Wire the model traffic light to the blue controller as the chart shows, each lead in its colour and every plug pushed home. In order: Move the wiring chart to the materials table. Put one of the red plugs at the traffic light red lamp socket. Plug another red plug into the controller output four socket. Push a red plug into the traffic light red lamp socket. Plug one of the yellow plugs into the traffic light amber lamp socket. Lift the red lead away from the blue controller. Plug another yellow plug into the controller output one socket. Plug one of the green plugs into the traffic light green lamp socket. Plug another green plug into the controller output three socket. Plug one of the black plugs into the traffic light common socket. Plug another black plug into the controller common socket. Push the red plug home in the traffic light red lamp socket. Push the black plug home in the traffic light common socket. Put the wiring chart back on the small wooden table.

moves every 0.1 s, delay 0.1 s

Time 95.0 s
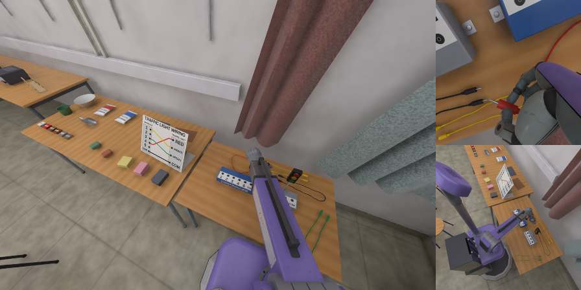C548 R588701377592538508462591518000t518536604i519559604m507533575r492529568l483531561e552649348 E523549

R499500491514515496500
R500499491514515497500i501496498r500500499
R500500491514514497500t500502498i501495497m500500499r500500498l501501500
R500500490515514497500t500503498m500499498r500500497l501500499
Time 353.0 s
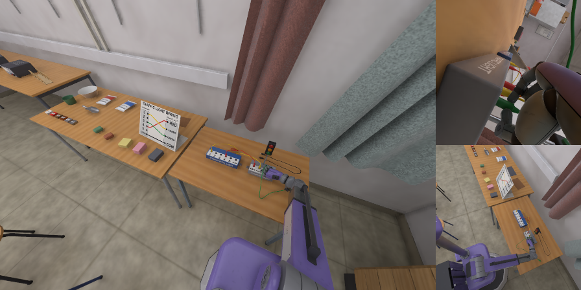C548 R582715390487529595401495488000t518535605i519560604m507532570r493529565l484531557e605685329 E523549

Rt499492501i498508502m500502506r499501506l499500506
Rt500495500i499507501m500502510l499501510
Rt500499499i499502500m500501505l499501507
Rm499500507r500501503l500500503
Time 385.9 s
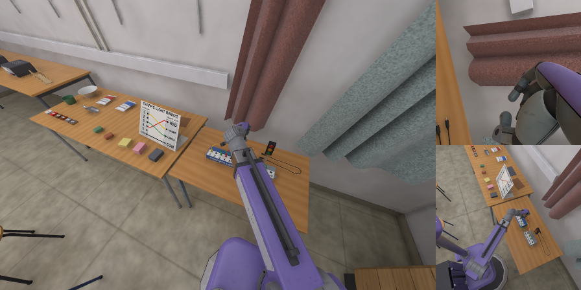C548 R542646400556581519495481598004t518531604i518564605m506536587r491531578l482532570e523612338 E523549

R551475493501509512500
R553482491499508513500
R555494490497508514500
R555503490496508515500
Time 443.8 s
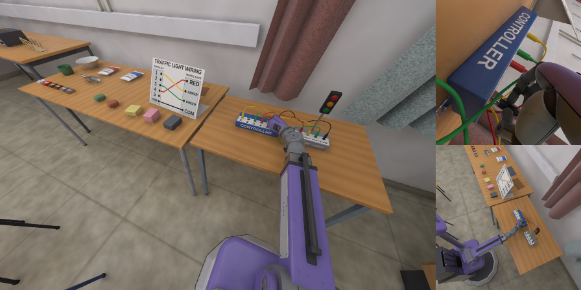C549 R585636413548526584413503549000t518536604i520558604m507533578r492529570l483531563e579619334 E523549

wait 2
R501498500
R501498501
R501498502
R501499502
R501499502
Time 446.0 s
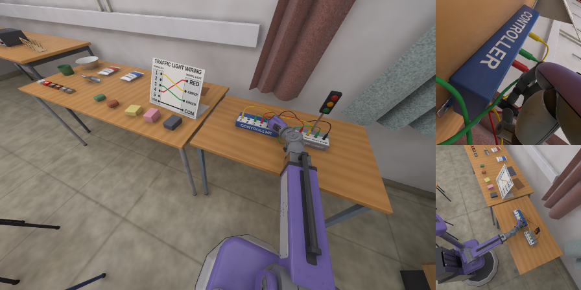C549 R586636414548526584413503549000t518536604i519558604m507533578r492529570l483531563e580619335 E523549

R500501498
hold
hold
R501499500
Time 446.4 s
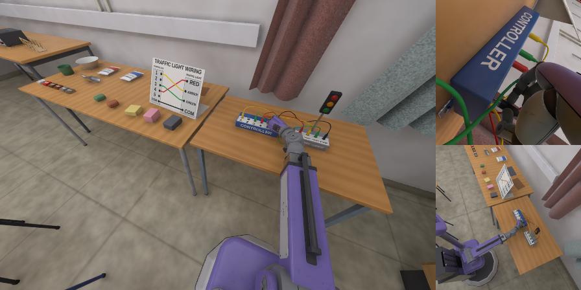C549 R585637413548526584413503549000t518536604i519558604m507533578r492529570l483531563e579620334 E523549

hold
Rt500503498i500496498m500500499
hold
hold
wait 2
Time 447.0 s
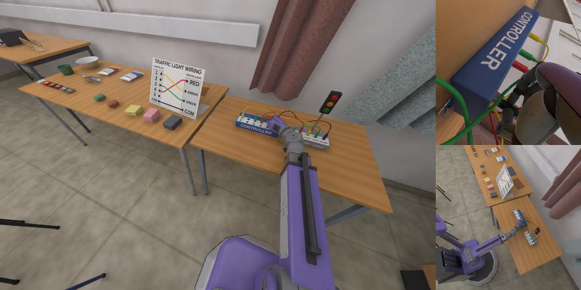C549 R585637414548526584413503549000t518536604i519558604m507533577r492529570l483531563e579620335 E523549

R500500499
R500500498
hold
R500500498
R500500498
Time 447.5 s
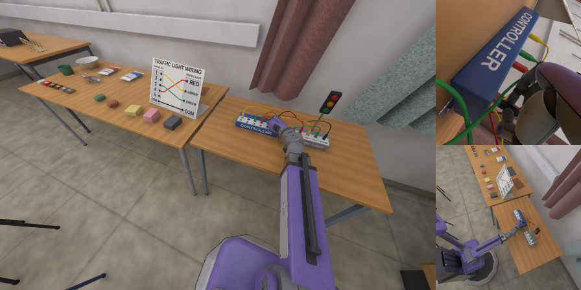C549 R585637413548526584413503549000t517536604i519558604m507533577r492529570l483531563e579620334 E523549

R500501498
hold
R501501499
hold
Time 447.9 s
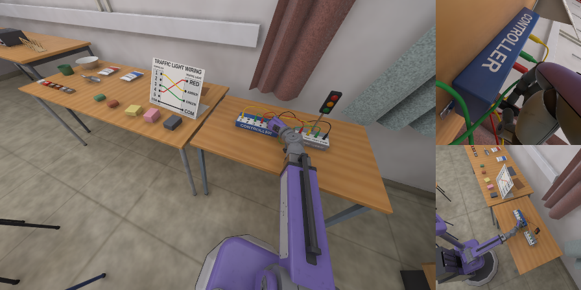C549 R585637413548526584413503549000t517536604i519558604m507533577r492529570l483531563e579620334 E523549

hold
hold
Rt501505497i501494497m500500499r500500497l501500499
R501502499m500499496r500499496l501500497
Rr500499496l501500497
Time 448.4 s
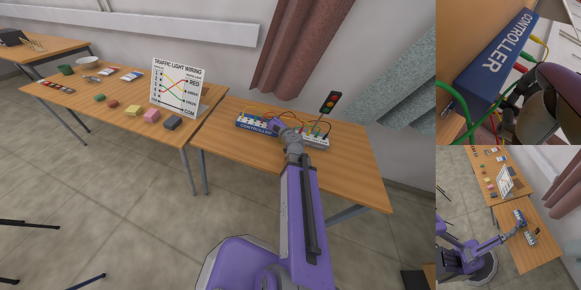C549 R585637413548526584413502549000t517536604i519558604m507533577r492529570l483531562e579620334 E523549

R501503500t501506497i501494497m500499496r500499496l501500497
R501503500m500500496r500500496
R500503500
R500503500
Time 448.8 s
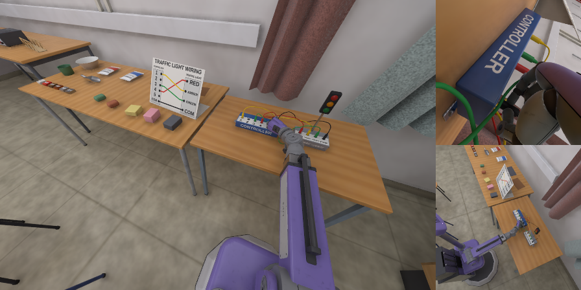C549 R585638413548526584413502549000t517536604i519558604m507533572r492528565l483531558e579621334 E523549

R501504500
hold
R501503500
hold
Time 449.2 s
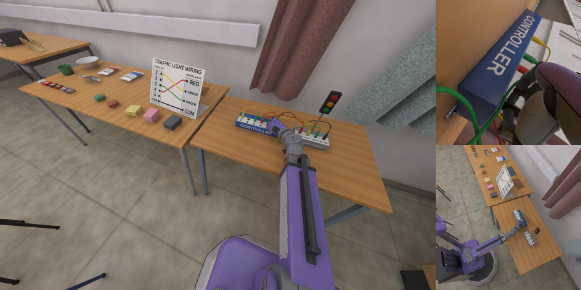C549 R585639413548526584413502549000t516537604i519557604m507533571r493529565l483531558e579621334 E523549

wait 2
Rt502505497i501495497r499500499
R501500500t502501499i500500499m500500505r499500503l500501504
Rt501496501i499506501m500500509r499501506l500499508
Rt501493501i499508502m499503514r499503512l499501512
R502498502t500492501i499508502
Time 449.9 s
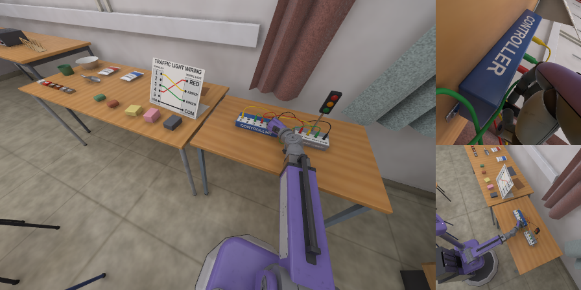C549 R585639413548526584413503549000t517535604i519560604m507533577r492529570l483531562e579621334 E523549

R502494502
R503493502t500499499m500501503
R502494502i499500500m500501502l500501502
R502496501
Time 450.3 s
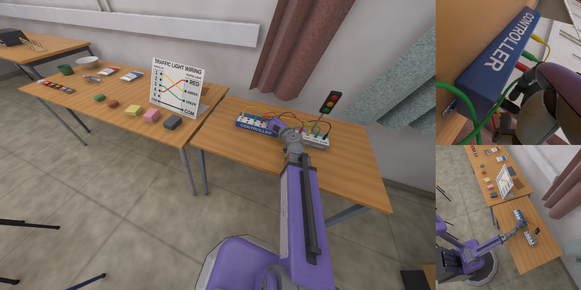C549 R586637414548526584413503549007t517529605i518566605m506536586r491532578l482532570e580620334 E523549

R501497500
hold
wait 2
R499498500i500499500
R498498500t501504498i501496498m500500499r500499498l501500499
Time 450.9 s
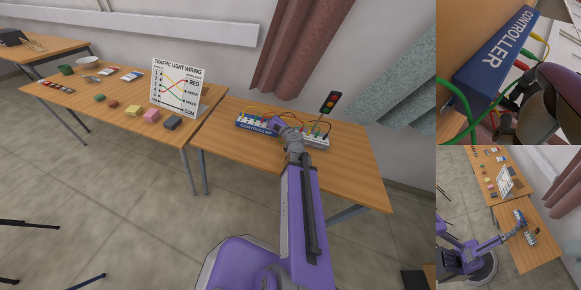C549 R586637414548526584413503549007t517529604i518566605m506536587r491532578l482532570e580620335 E523549

Rt500501500i500499500m500500501r500499500l501500500
R500498500t501503499i501497499m500500499r500499499
Rt501506498i501494497m500499496r500499496l501499498
Rt500499500i500499500m500500501r500500499l500500501
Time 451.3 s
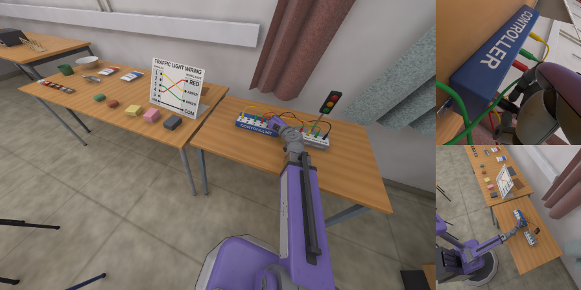C549 R586636414548526584413503549003t518531603i518564605m506536587r491531578l482532570e580619335 E523549

Rt499499501i499502501m500500502
Rt499497502m500501502r500501502
Rm500501501
Rt500502500i500496499
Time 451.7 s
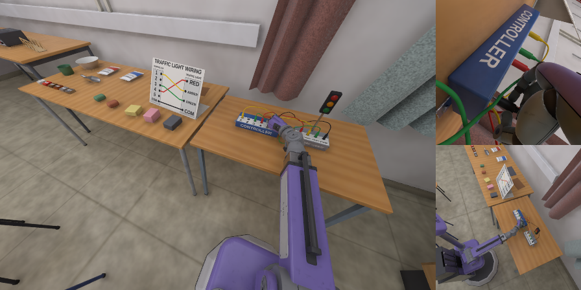C549 R586636414548526584413503549003t517532604i518563605m506536587r491531578l482532570e580619335 E523549

Rt500505500
hold
Rt500502500i500496499
Rt500498499i500500501
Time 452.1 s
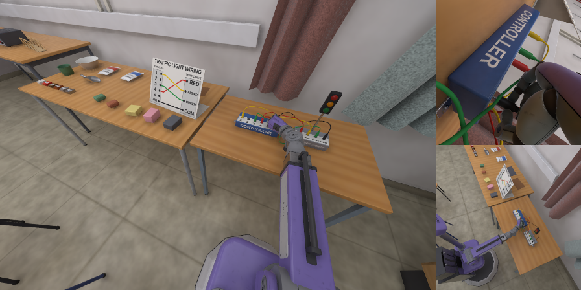C549 R586636414548526584413503549000t517535605i519560604m506537587r491532579l482532570e580619335 E523549

Rt501504497i501495498m500499498r500499498l501500499
Rt501511494i502490494m500498496r500499496l501499497
Rt502515492i503486491m500498496l502499496
Rt502514492m500498496r500499496l502499496
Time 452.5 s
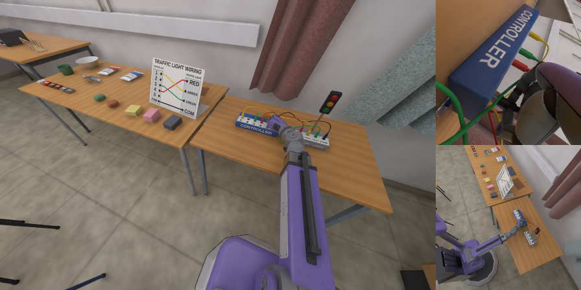C549 R586636414548526584413503549000t517536603i519558603m506535584r491531577l482531569e580619335 E523549

Rt502514493m500498496r500499496l502500496
Ri503487491m500498496r500499496l501499496
Rm500499496r500499496l501499496
Rt502514492m500499496r500499496l501499496
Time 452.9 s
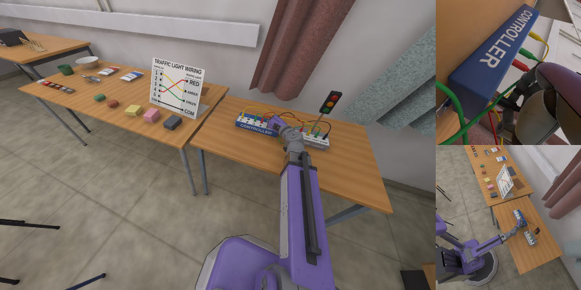C549 R586636414548526584413503549000t517537603i519558603m506533580r492530573l484530563e580619335 E523549

R500500499i503486491m500499496r500499496
Rm500499496r500499496l500500498
R500501499m500499496r500499496l500501498
R500502499
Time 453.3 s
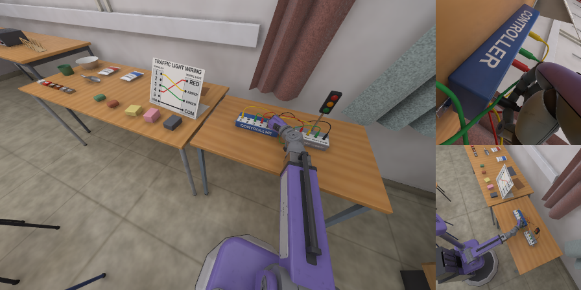C549 R586636414548526584413503549000t517537603i519558604m507532575r492529569l484530559e580619335 E523549

R500502499m500500497r500500496l500501499
R500502499
R500503499
Rm500501498r500500497l500500499
R500504500
R500505500
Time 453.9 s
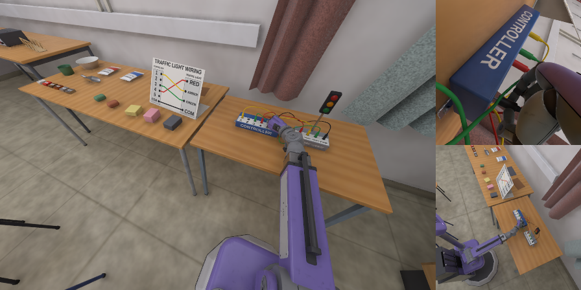C549 R586637414548526584413502549000t516537603i519558604m507532571r492528565l483531557e580620335 E523549

hold
R501500500500500500500
hold
hold
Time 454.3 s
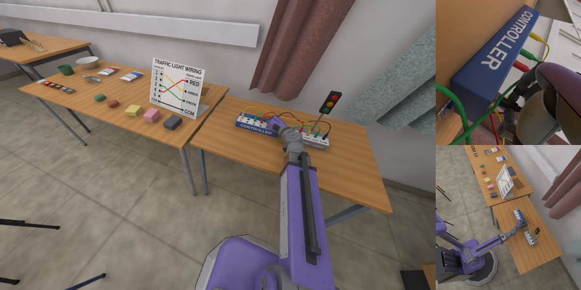C549 R590636412549526583414502551000t516537603i519558604m507533570r492528564l483531556e583619333 E523549

hold
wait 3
R500501499501500499500
R501501499
hold
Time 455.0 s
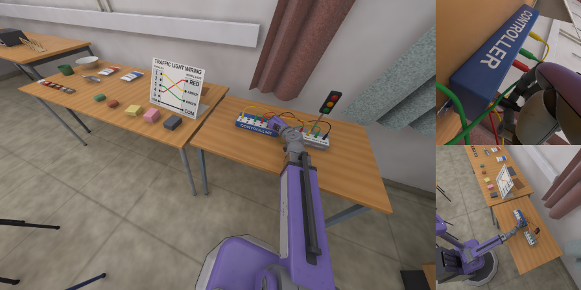C549 R586637414548526584413502549000t517537603i519558604m507533570r492528564l483531556e580620335 E523549

hold
hold
R502502499
R502503499
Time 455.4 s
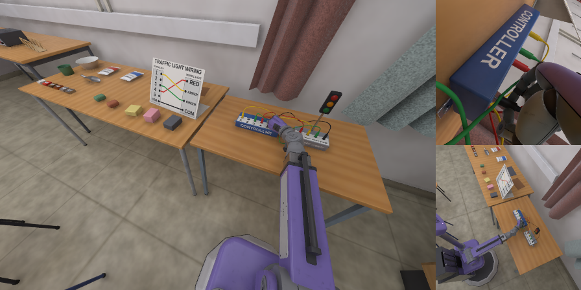C549 R586637414548525584413502549000t517537603i519558604m507533570r492528564l483531556e580620335 E523549

hold
R501503500
R501504500
hold
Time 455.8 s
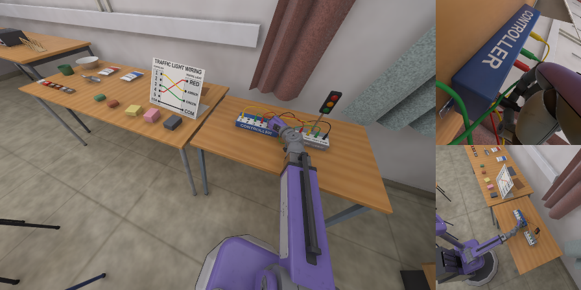C549 R586637414548525584413502549000t517537603i519558604m507533570r492528564l483531556e580620335 E523549

R501504499
R501504499
R501504499
R501504499
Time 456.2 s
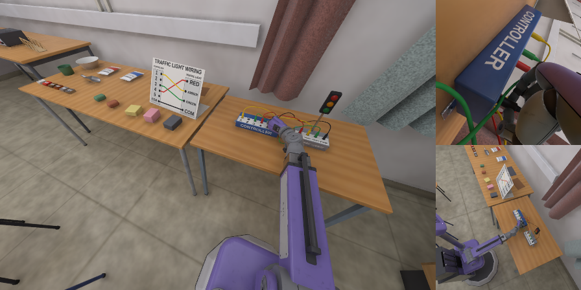C549 R586638414548525584413502549000t517537603i519558604m507533570r492528564l483531556e580621335 E523549

R501504499
hold
R501505500
hold
hold
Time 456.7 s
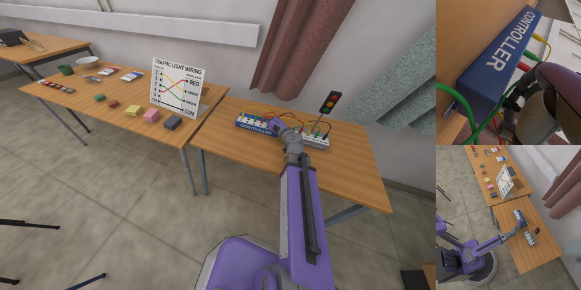C549 R586638414548525584413502549000t516537603i519558604m507533570r492528564l483531556e580621335 E523549

hold
R501503499500499499500
R501501499
R501500500
R501499500
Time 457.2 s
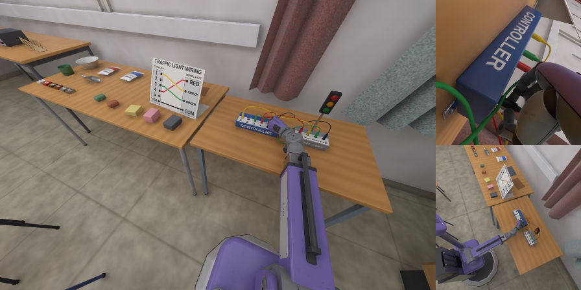C549 R586638414547526584412502548000t517537603i519558604m507533570r492528564l483531556e580621335 E523549

R501498499
R501497499
R501496499
R501495499
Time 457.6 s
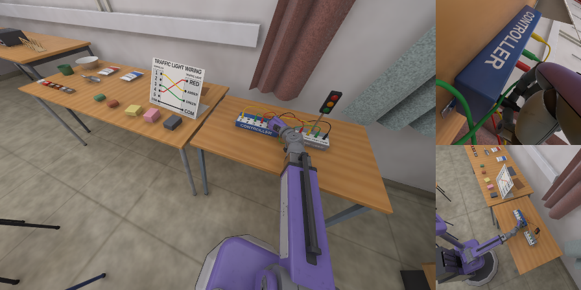C549 R586637414547525584412503548000t518537603i519558604m507533570r492528564l483531556e580620335 E523549

hold
hold
hold
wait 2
Rt500513493i502488492m500500501r500501500l500500502
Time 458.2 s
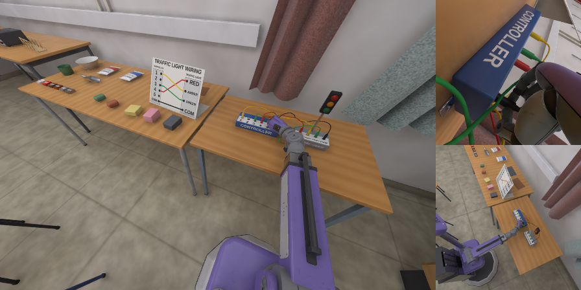C549 R586637414547525584412503548000t519537603i519558604m507533570r492528564l483531556e580620335 E523549

R500498498t500505497i501495496m500501507r500500503l500500506
Rt499496500i499505500m500502513r499502510l500501511
R499498497t498493500i498508501m500503511r499501508l500501509
R498497495t498491501i498508501m500503509
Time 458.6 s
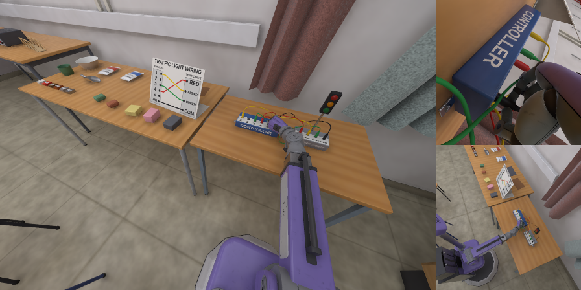C549 R586637414547525584412503548000t519535604i519560604m507534579r492529571l483531563e580620335 E523549

R496497492t499494501i498506501m500501503r500501503
R495496490499500501500t500498500i499502500m500501503r500501503l500501502
R495494489498500501500r500501503l500501502
R494492489497500502500m500500502r500501503l500501502
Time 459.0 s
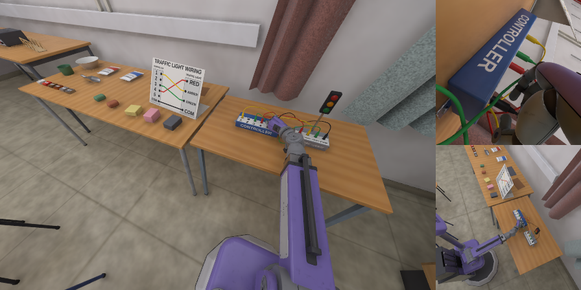C549 R584635411547526584412503548008t517528604i518567605m507536585r491531576l482532567e579619333 E523549

R494491489496500502500l500500504
R494489489495500503500l500500503
R495488490494500504500
R497489492494500504500
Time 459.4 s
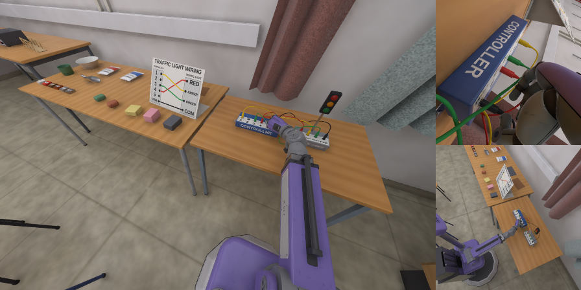C549 R582632407546532583412503548008t517529604i518567605m507536586r491532579l482532570e577614329 E523549

R498490495495500503500
R499493497
hold
hold
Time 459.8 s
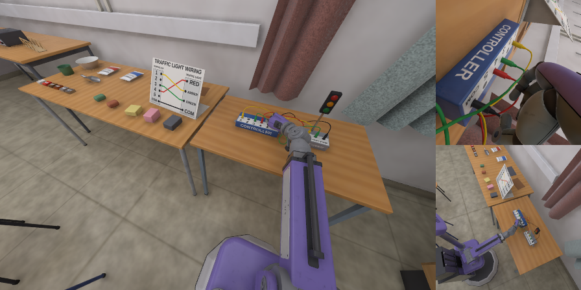C549 R581629405545538581412502548008t517529604i518567605m507536586r491532579l482532570e577609329 E523549

hold
hold
hold
R502500499
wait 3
R502499503
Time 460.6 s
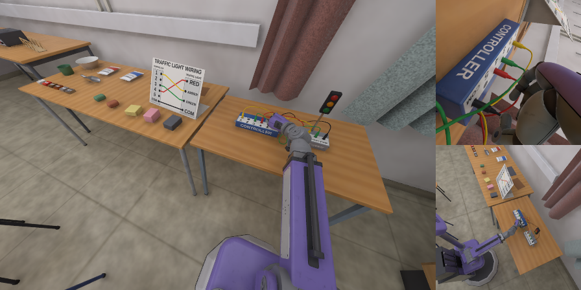C549 R581630405545538581412502548008t517529604i518567605m507536586r491532579l482532570e577609329 E523549

R503500506
R506502510
R507504511
R508507512
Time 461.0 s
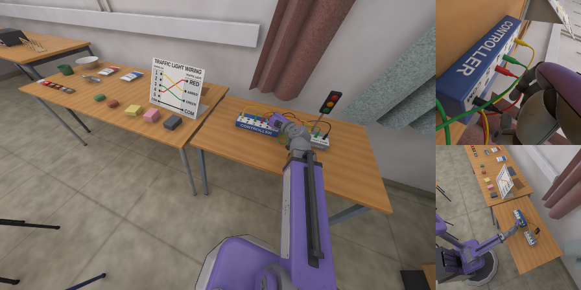C549 R583630408545538581412503548008t517529604i518567605m507536586r491532579l482532570e578609331 E523549

R507510511
R506512509
R504513507
R502511504
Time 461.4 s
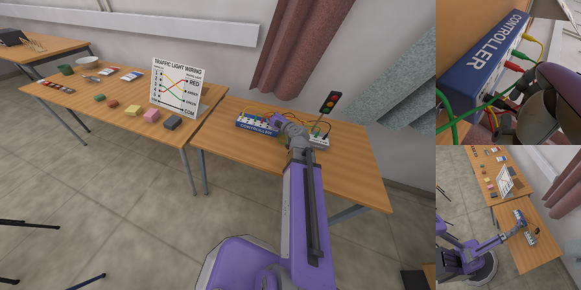C549 R585635413545538581412502548008t517529604i518567605m507536586r491532579l482532570e580612336 E523549

R501509501
hold
hold
hold
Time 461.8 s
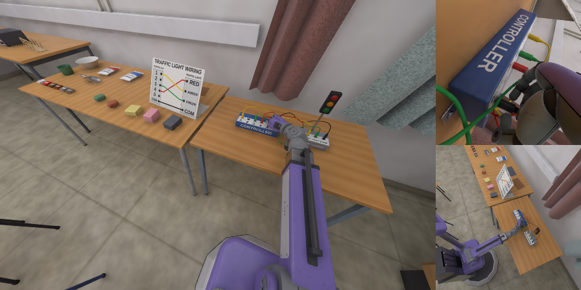C549 R585638413545538581412502548008t517529604i518567605m507536586r491532579l482532570e581616337 E523549

Rt500501500i500499500
Rt500505500i501495499
hold
Ri501495499
Rt500502500i500496499
Ri500496500
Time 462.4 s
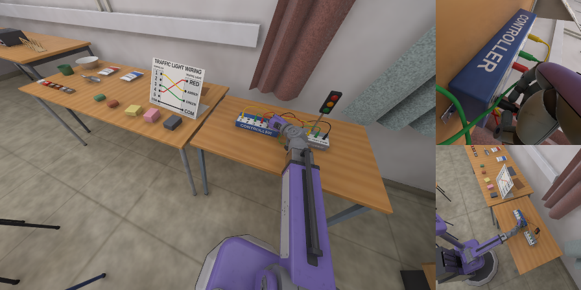C549 R585638413545538581412502548001t517533604i519562604m507536586r491532579l482532570e581615337 E523549

Ri500496500
Rt500497500i500496499
Rt501503498i501497498r500500499
Rt501510496i502492495m500499497r500499496l501500498
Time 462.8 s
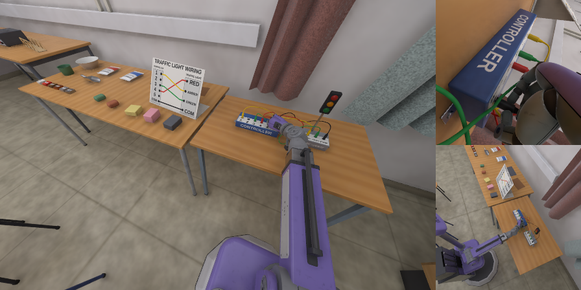C549 R585638413545538581412502548000t517532604i519558604m507536586r491532579l482532570e581615337 E523549

Rt502516493i503488492m500498496l501499496
Rt502515493i503487492m500498496r500499496l502499496
Ri503487491m500498496r500499496l502499496
Rt501514492m500498496r500499496l501499496
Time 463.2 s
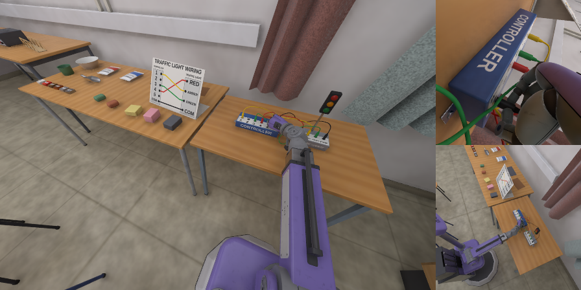C549 R585638413545538581412502548000t518536603i519557603m507534583r492531575l483531566e581615337 E523549

Rt501514492m500499496r500499496l501499496
Ri503486491m500499496r500499496l501499496
Rt502514492m500499496r500499496l501500497
Rm500499496r500499496
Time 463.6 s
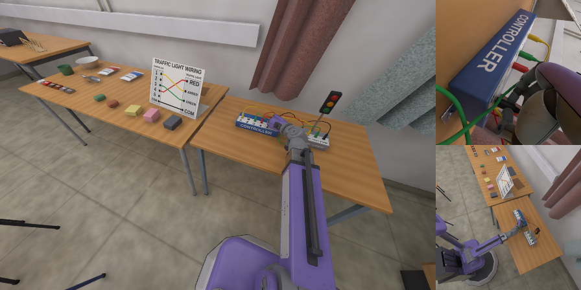C549 R585638413545538581412502548000t518536604i519558603m507533578r492529571l484530561e581615337 E523549

R501500499m500499496r500499496l500500498
R501501499
Rm500500497r500500496l500501499
R501502500
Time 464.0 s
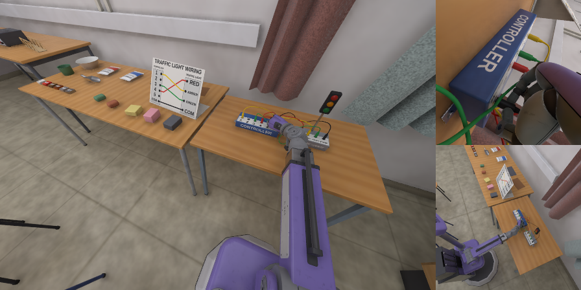C549 R585638413545538581412502548000t517536604i519558604m507532574r492528567l484530558e581616337 E523549

hold
R501503500t502514491m500501498r500500497l500500499
hold
R501504500
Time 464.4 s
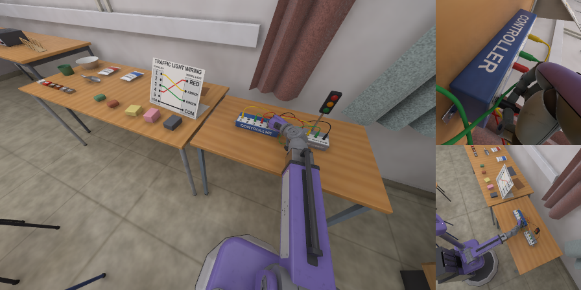C549 R585638413545538581412502548000t517537604i519558604m507532571r492529565l483531557e581616337 E523549

R501504500
R501504500
R501504500
R501505500
hold
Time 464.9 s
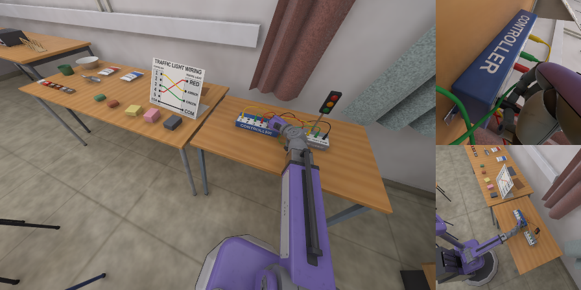C549 R590638411547538580413502550000t516537604i519558604m507533570r492528564l483531556e584616335 E523549

R501500500500500500500
hold
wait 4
R501500500500500499500
R501499500
